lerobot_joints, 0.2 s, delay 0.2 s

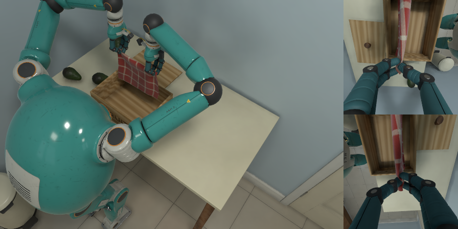R joints 125 59 -65 107 116 -103 82, 408 -91 307, 1 0 -100, 100 -1 1, 0, tips 0 -5 146, 12 6 147, -12 7 147. L joints 124 60 -64 108 -64 104 -100, 410 103 304, 1 0 -100, -100 1 -1, 0, tips 0 2 144, 12 -10 146, -12 -11 145. Torso joints 424. Base. Camera -207 -582 1135, 48 30 -82, 60 -80 6
{"right_j1.pos": 125.5, "right_j2.pos": 58.8, "right_j3.pos": -65.1, "right_j4.pos": 107.3, "right_j5.pos": 116.0, "right_j6.pos": -102.7, "right_j7.pos": 82.1, "right_grip.pos": 0, "right_thumb_x.pos": 0.0, "right_thumb_y.pos": -4.7, "right_thumb_z.pos": 146.0, "right_index_x.pos": 11.5, "right_index_y.pos": 6.3, "right_index_z.pos": 147.0, "right_middle_x.pos": -11.5, "right_middle_y.pos": 7.5, "right_middle_z.pos": 147.2, "left_j1.pos": 123.7, "left_j2.pos": 60.2, "left_j3.pos": -63.6, "left_j4.pos": 107.7, "left_j5.pos": -64.4, "left_j6.pos": 103.8, "left_j7.pos": -100.5, "left_grip.pos": 0, "left_thumb_x.pos": 0.0, "left_thumb_y.pos": 1.8, "left_thumb_z.pos": 144.3, "left_index_x.pos": 11.5, "left_index_y.pos": -9.9, "left_index_z.pos": 146.3, "left_middle_x.pos": -11.5, "left_middle_y.pos": -11.4, "left_middle_z.pos": 144.8, "t1.pos": 424.5, "forward.pos": 0.0, "left.pos": 0.0, "turn_left.pos": 0.0}

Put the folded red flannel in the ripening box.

{"right_j1.pos": 120.8, "right_j2.pos": 57.0, "right_j3.pos": -67.3, "right_j4.pos": 103.7, "right_j5.pos": 111.9, "right_j6.pos": -100.5, "right_j7.pos": 77.6, "right_grip.pos": 0, "right_thumb_x.pos": 0.0, "right_thumb_y.pos": 18.0, "right_thumb_z.pos": 133.1, "right_index_x.pos": 11.5, "right_index_y.pos": -11.9, "right_index_z.pos": 138.2, "right_middle_x.pos": -11.5, "right_middle_y.pos": -10.4, "right_middle_z.pos": 138.2, "left_j1.pos": 121.8, "left_j2.pos": 59.2, "left_j3.pos": -69.5, "left_j4.pos": 103.9, "left_j5.pos": -67.5, "left_j6.pos": 99.8, "left_j7.pos": -106.0, "left_grip.pos": 0, "left_thumb_x.pos": 0.0, "left_thumb_y.pos": -16.0, "left_thumb_z.pos": 133.5, "left_index_x.pos": 11.5, "left_index_y.pos": 7.3, "left_index_z.pos": 138.6, "left_middle_x.pos": -11.5, "left_middle_y.pos": -0.3, "left_middle_z.pos": 140.2, "t1.pos": 423.9, "forward.pos": 0.0, "left.pos": 0.0, "turn_left.pos": 0.0}
